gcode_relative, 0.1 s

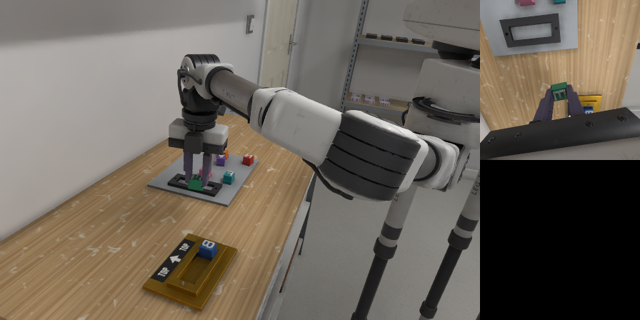R 673 -161 103, 0 -1 -100, -90 44 -1, 25. Camera 793 485 463, -28 -86 -43, -96 27 9

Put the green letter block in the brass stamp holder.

G91 G1 X2.8 Y18.1 Z1.2 A0.0 B0.0 C-1.2 S19.3
